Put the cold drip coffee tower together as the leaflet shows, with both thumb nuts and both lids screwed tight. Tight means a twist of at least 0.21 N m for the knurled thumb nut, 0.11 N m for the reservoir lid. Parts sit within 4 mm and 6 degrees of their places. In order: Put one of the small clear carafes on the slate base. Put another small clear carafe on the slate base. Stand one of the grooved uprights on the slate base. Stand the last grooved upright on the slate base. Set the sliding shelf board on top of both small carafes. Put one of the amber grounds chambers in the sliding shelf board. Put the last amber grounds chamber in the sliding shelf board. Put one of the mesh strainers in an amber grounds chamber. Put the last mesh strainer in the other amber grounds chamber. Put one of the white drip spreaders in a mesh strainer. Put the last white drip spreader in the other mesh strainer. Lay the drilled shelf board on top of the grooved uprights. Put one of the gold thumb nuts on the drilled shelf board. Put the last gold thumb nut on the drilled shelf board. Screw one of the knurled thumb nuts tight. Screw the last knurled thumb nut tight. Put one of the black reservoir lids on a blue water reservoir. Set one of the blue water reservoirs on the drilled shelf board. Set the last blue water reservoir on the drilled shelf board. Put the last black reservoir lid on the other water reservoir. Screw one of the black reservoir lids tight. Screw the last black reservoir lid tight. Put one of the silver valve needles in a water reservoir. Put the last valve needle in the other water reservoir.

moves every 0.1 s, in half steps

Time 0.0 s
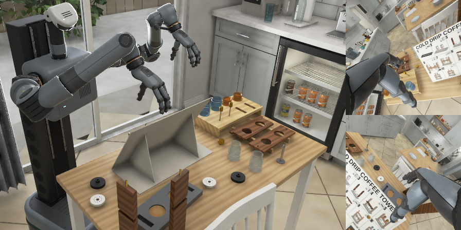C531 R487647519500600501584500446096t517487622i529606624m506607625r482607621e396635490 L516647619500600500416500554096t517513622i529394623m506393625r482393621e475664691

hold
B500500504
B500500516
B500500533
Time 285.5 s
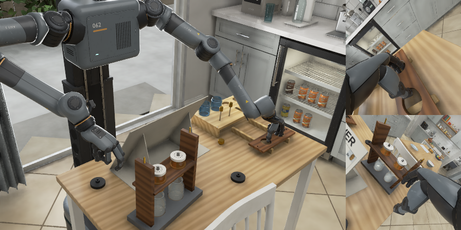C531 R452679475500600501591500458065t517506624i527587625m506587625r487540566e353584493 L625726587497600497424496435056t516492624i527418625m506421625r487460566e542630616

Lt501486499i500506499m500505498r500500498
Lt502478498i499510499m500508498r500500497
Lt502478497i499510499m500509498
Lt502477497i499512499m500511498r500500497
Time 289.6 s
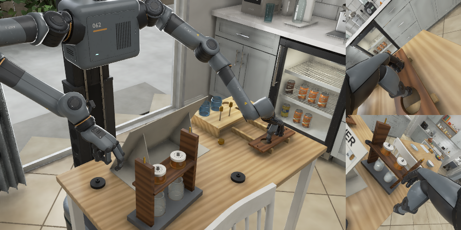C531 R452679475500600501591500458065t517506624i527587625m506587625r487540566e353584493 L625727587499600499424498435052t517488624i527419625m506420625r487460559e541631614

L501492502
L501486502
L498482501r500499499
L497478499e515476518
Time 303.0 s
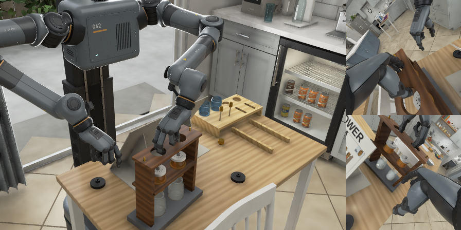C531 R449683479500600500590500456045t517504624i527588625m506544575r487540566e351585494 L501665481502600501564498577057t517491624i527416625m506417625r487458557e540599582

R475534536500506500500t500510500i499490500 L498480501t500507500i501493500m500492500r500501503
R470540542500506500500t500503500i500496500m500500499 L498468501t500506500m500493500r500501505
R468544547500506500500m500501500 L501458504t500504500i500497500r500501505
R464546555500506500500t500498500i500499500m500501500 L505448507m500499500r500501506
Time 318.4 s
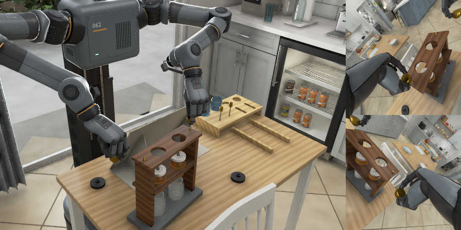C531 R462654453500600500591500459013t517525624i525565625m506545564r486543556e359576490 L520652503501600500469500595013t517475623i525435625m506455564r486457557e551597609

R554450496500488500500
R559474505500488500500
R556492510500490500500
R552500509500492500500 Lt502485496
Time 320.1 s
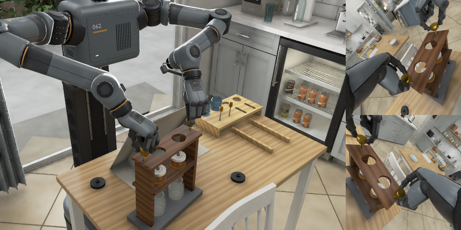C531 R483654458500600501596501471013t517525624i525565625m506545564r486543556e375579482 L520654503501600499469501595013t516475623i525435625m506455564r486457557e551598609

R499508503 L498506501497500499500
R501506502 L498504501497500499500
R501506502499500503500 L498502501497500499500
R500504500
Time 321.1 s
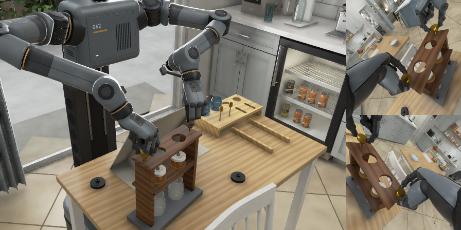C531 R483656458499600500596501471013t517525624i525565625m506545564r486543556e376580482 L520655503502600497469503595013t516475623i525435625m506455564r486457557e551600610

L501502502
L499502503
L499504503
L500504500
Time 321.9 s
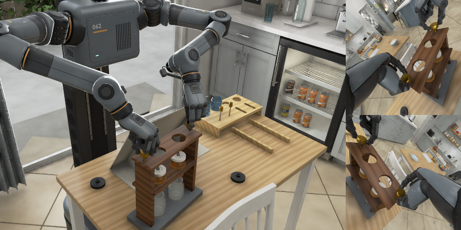C531 R483656458499600500596501471013t517525624i525565625m506545564r486543556e376580482 L520657503502600497469503595013t516475623i525435625m506455564r486457557e551601610

L499504503
Rt502515496 L498504501
hold
hold
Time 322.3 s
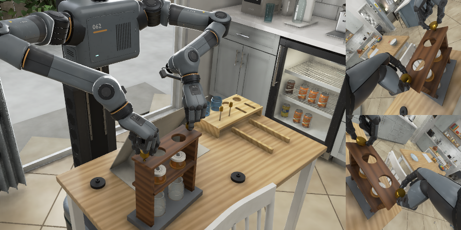C531 R483656458499600500596501471013t517526623i525565625m506545564r486543556e376580482 L520658503502600497469503595013t516475623i525435625m506455564r486457557e551601610

hold
hold
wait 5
R501502502
R499504503 Lt504485496i498517494
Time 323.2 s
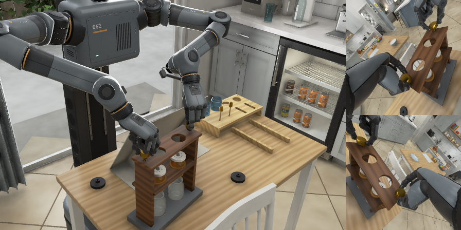C531 R483656458499600500596501471013t516526623i525565625m506545564r486543556e376580482 L520658503502600497469503595013t516475623i525435625m506455564r486457557e551601610

R499504503
R499504503
R500504500
R500504500
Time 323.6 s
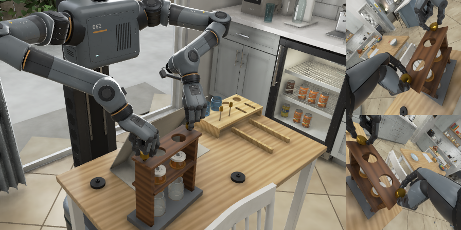C531 R483657458499600500596501471013t516526623i525565625m506545564r486543556e376580482 L520658503502600497469503595013t517475623i525435625m506455564r486457557e551601610

R500504500
R500504500
R501504502
R501504502
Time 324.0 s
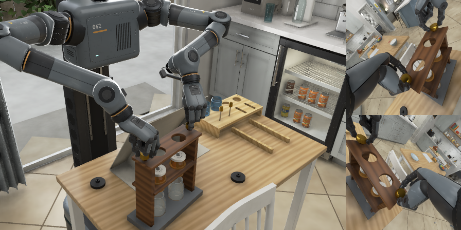C531 R483658459499600500596501471013t516525623i525565625m506545564r486543556e376581482 L520658503502600497469503595013t517475623i525435625m506455564r486457557e551601610

R500498500
hold
R500500500
hold
hold
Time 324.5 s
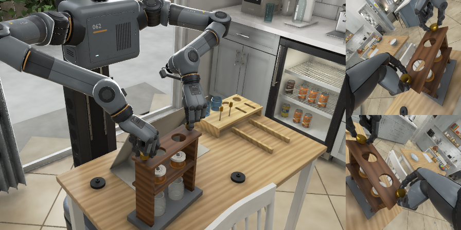C531 R483658459499600500596501471013t516525623i525565625m506545564r486543556e376581482 L520658503502600497469503595013t517475623i525435625m506455564r486457557e551601610

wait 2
L500500500
hold
L500502500
L499504498
hold
Rt505516496 L500498500
hold
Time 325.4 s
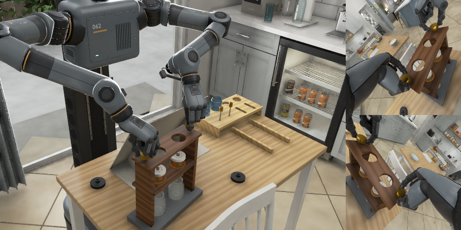C531 R483658458499600500596501471013t516525623i525565625m506545564r486543556e376581482 L520658503502600497469503595013t517475623i525436625m506455564r486457557e551601610

hold
hold
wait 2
Lt501487497i499513496
Lt501488498i499512497
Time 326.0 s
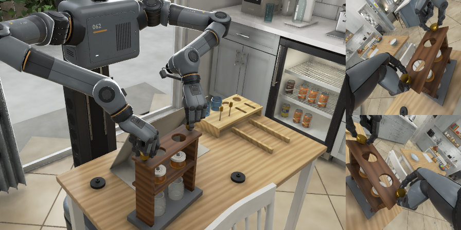C531 R483658458499600500596501471013t517525624i525565625m506545564r486543556e376581482 L520658503502600497469503595013t516475623i525436625m506455564r486457557e551601610

Lt501489498i499510497
Lt502490498
Lt502491498i499509497
hold
Li499508497
hold
Lt502491499
Lt502492499i499508498
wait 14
Rt503516496i499486496
hold
hold
L500500500500504500500
L498500501500516500500
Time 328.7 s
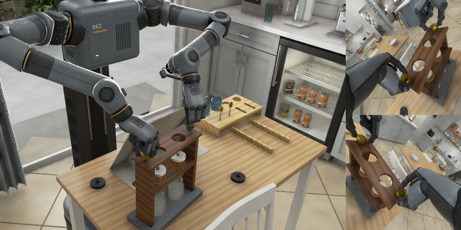C531 R483658459499600500596501471013t517525623i525565625m506545564r486543556e376581482 L520658503502600498470503595014t516476624i525436625m506455564r486457557e551601610

L498500501500528500500
L500500500500532500500
L500500500500532500500
L500500500501530497500
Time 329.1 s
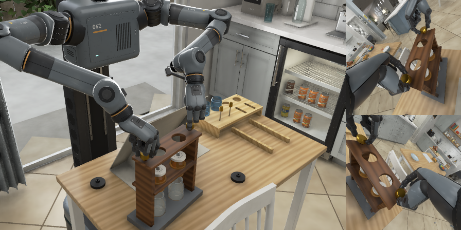C531 R483658459499600500596501471013t517525623i525565625m506545564r486543556e376581482 L520658503501600497492503600014t516476624i525436625m506455564r486457557e551599612

L500500500501530497500
L501500502500532500500
L501500502500532500500
L501500502500530500500
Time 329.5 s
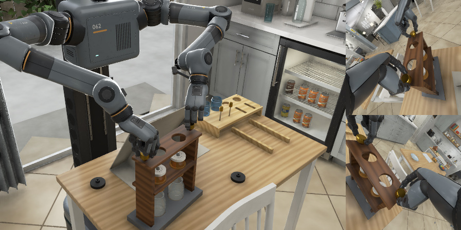C531 R483658459499600500596501471013t517525623i525565625m506545564r486543556e376581482 L520658503502600497515502599014t516476624i525435625m506455564r486457557e551596613

L500500500502530499500
L500500500502530499500
L500500500500530500500
L500500500500532500500
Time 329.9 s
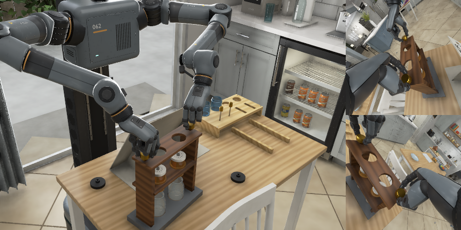C531 R483658459499600500596501471013t517525623i525565625m506545564r486543556e376581482 L520658503502600497537502593014t516476624i525435625m506455564r486457557e551593611

L500500500501532497500
L500500500501532497500
L500500500502530499500
L500500500500530500500
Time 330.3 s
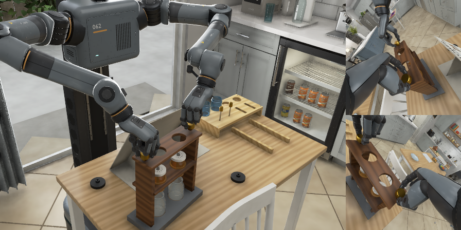C531 R483658459499600500596501471013t517525623i525565625m506545564r486543556e376581482 L520658503502600498558501582014t516476624i525436625m506455564r486457557e551593608

L500500500500526500500
L500500500500516500500
hold
hold
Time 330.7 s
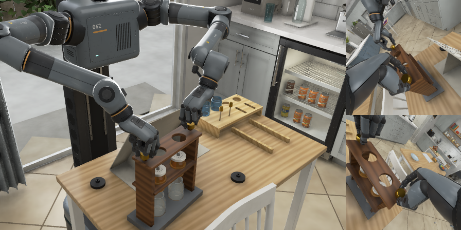C531 R483658459499600500596501471013t517525623i525565625m506545564r486543556e376581482 L520658503502600497567501574014t516476624i525436625m506455564r486457557e550595607

hold
L501500502501524497500
L501500502501554497500
L499500498501568497500
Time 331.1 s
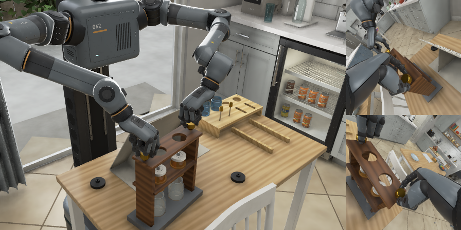C531 R483658459499600500596501471013t517525623i525565625m506545564r486543556e376581482 L520658503502600497584500555014t516476624i525436625m506455564r486457557e550597603

L499500498501572497500
L499500498503572497500t500492498
L500500500503570497500
L500500500503572497500
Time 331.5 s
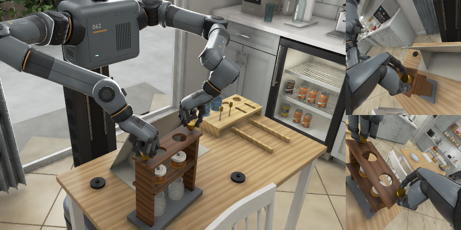C531 R483658459499600500596501471013t517525623i525565625m506545564r486543556e376581482 L520658503502600497600498505014t516476623i525436625m506455564r486457557e545600591

L500500500503574497500
L499500498501572497500
L500500500501572497500
L502500499502574495500
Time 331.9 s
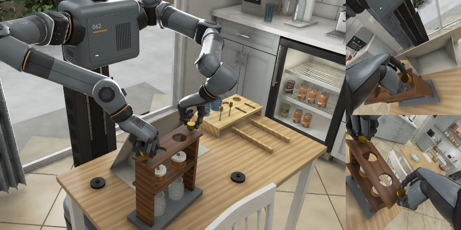C531 R483658458499600500596501471013t517525623i525565625m506545564r486543556e376581482 L520658502501600496588497453014t515476623i525436625m506455564r486457557e536601578

L502500499502574495500
L500500500502566495500
L500500500501554496500
L503500501501548496500
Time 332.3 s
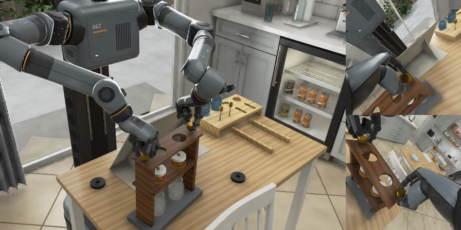C531 R483658458499600500596501471013t517525623i525565625m506545564r486543556e376581482 L519658502501600497558496418014t515476623i525436625m506455564r486457557e528600569

L503500501501548496500
L502500499501550497500
L500500500501558497500
L500500500501566496500
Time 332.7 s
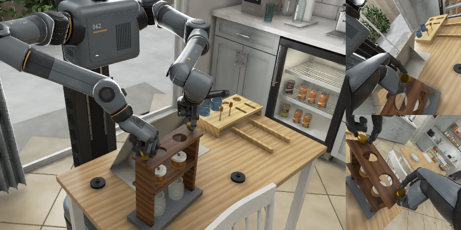C531 R483658459499600500596501471013t517525623i525565625m506545564r486543556e376581482 L519658502502600497520497402014t515476623i525436625m506455564r486457557e525598565

L500500500501564497500
L501500502500538500500
L503500501500512500500
L502500499499502498500
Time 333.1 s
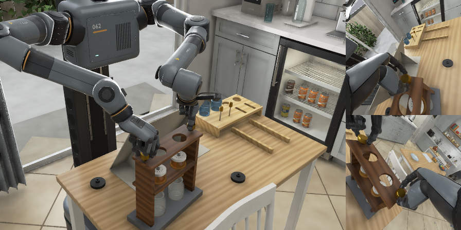C531 R483658459499600500596501471013t517525623i525565625m506545564r486543556e376581482 L520658503502600497496497400014t515476623i525436625m506455564r486457557e525595565

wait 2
Lt501495499i500505498
Lt500498500i500502500
Lt500501500i500499500
Lt500501500i500499500
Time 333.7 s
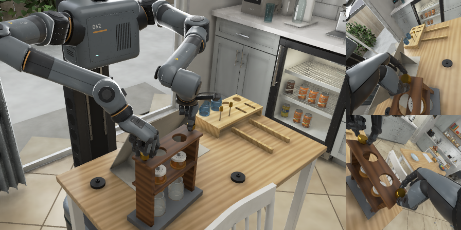C531 R483658459499600500596501471013t517525623i525565625m506545564r486543556e376581482 L519658503502600497496497400015t515476623i525434625m506455564r486457557e524595565

Lt500502500i500498500
Lt500503500i500498500
Li500498500
Lt500501500
Lt501499500i500497500m500501503r500501503
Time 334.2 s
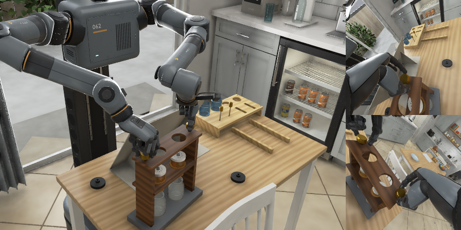C531 R483658459499600500596501471013t517525623i525565625m506545564r486543556e376581482 L519658502502600497496497400019t515479623i525431625m506455564r486457557e524595565

Lm500500506r500502506
Lt502499500m500500506r500503507
Lm500500506r500502506
Lm500501505r500501504
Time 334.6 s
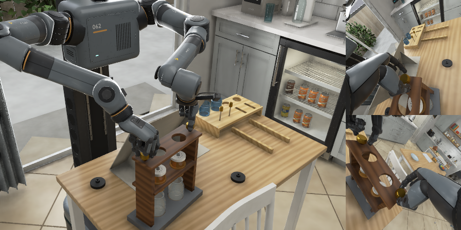C531 R483658459499600500596501471013t517525623i525565625m506545564r486543556e376581482 L519658502502600497496497400019t516478623i526429625m506456570r487460564e524595565

Lm500501504
hold
Lr500500501
hold
Lm500500501
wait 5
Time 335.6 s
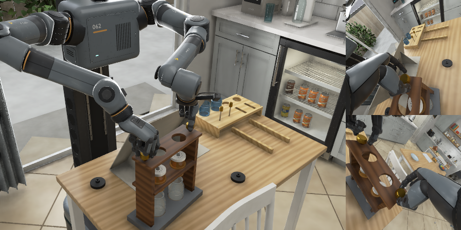C531 R483658459499600500596501471013t517525623i525565625m506545564r486543556e376581482 L519658502502600497496497400019t517478623i526429625m506457575r487460567e524595565

L503500501e499490498
hold
hold
hold
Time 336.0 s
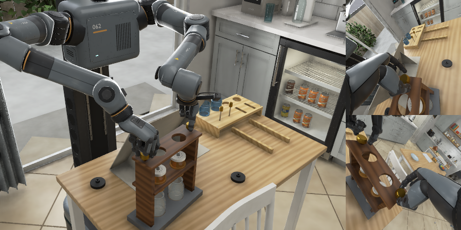C531 R483658459499600500596501471013t517525623i525565625m506545564r486543556e376581482 L520658503502600497496497400019t517478623i526429625m506457575r487460567e524593565

L500502500500494500500
L500500500500472500500
L499500498499450503500
L499500498499440503500
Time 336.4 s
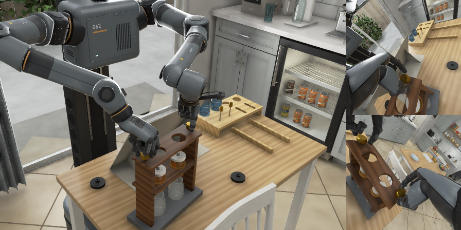C531 R483658458499600500596501471013t517525623i525565625m506545564r486543556e376581482 L520658502502600497515496401019t517478623i526429625m506457575r487460567e524595565

L500500500499438503500
L503500501499438503500
L503500501499438503500
L503500501499438503500
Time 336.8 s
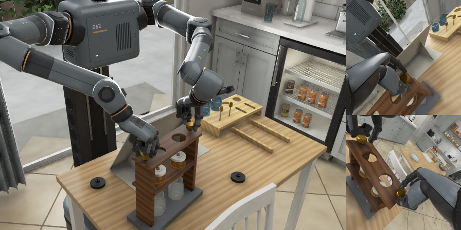C531 R483658458499600500596501471013t517525623i525565625m506545564r486543556e376581482 L520658502503600497559496419019t517478623i526429625m506457575r487460567e528597568

L501500502499440503500
L500498500499438503500
L500500500499438503500
L500500500496440501500
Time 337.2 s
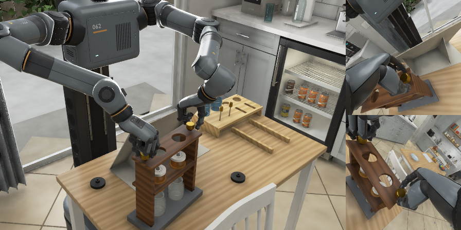C531 R483658459499600500596501471013t517525623i525565625m506545564r486543556e376581482 L520658502503600498589497454019t517478623i526429625m506457575r487460567e535598575

L501500502497438503500
L501500502499438503500
L501500502499438503500
L500500500499438503500
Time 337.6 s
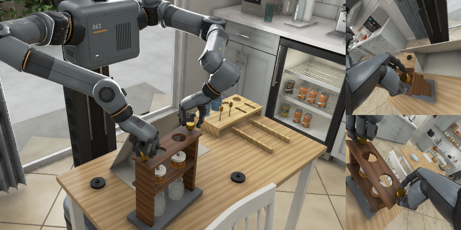C531 R483658459499600500596501471013t517525623i525565625m506545564r486543556e376581482 L520658503503600498600497498019t517478623i526429625m506457575r487460567e543600587

L500500500497438503500
L500500500497438503500
L501500502499440503500
L501500502498438501500
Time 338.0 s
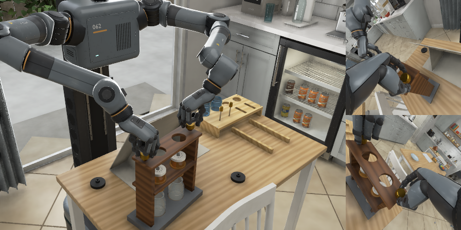C531 R483658459499600500596501471013t517525623i525565625m506545564r486543556e376581482 L520658503502600498590499543019t517478623i526429625m506457575r487460567e548599599

L500500500498438501500
L501500502499438503500
L500500500499440503500
L498500501497444503500
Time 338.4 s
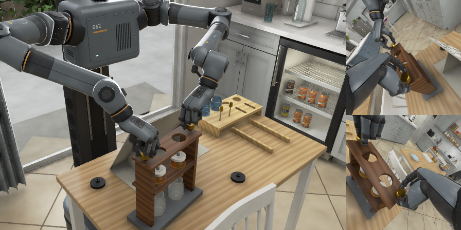C531 R483658459499600500596501471013t517525623i525565625m506545564r486543556e376581482 L520658503502600498562500579019t517478623i526429625m506457575r487460567e551596608

L498500501496444501500
L500500500498444501500
L500500500499446503500
L500502500499448503500
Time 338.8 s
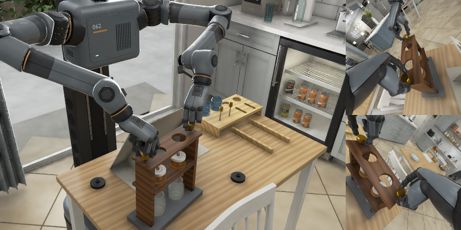C531 R483658459499600500596501471013t517525623i525565625m506545564r486543556e376581482 L520658503502600498525502597019t517478623i526429625m506457575r487460567e551596613

L500500500498454501500
L499500498498474501500
L499500498500492500500
L500500500
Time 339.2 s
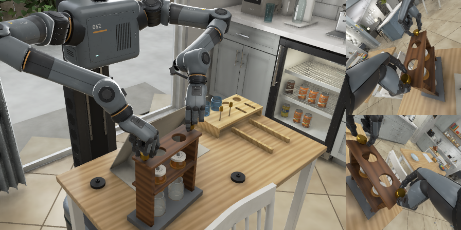C531 R483658459499600500596501471013t517525623i525565625m506545564r486543556e376581482 L520658503502600497504503600019t517478623i526429625m506457575r487460567e551599613

hold
hold
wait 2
Lt500497500i499505500
L497500499t500496500i499506500
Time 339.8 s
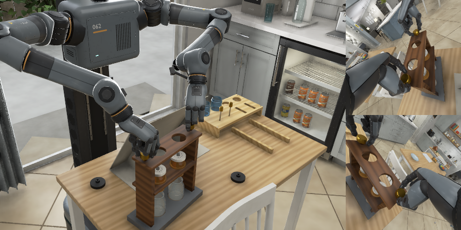C531 R483658459499600500596501471013t517525623i525565625m506545564r486543556e376581482 L520658503502600498504502600016t517477623i525431625m506457575r487460567e551599613

L500500500t500496500i499506500
Lt500501500i499506500
Lt501498500i500504499
Lt501494499i500507498m500500498r500499498
